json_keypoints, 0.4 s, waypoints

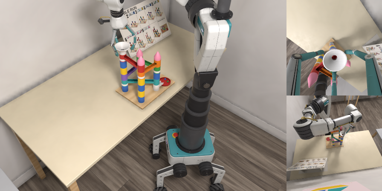R 415 -128 1074, -6 -9 -99, -53 -84 11, 83, tips 0 -48 200, 41 24 199, -41 24 199. Base. Camera 381 1000 1873, -5 -70 -71, -100 7 0
{"arm": {"points": [421.7, -117.4, 1193.3, 442.3, -85.1, 1068.5, 387.8, -171.6, 1079.5], "thumb": [0.0, -47.9, 199.6], "index": [41.4, 23.9, 199.4], "middle": [-41.4, 23.8, 199.2]}, "base": [0.0, 0.0, 0.000]}

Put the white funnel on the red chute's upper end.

{"arm": {"points": [432.3, -76.8, 1262.1, 460.2, -33.2, 1138.3, 396.4, -134.2, 1146.3], "thumb": [0.0, -55.9, 199.2], "index": [49.2, 28.1, 199.5], "middle": [-48.7, 28.4, 199.4]}, "base": [0.0, 0.1, 0.000]}
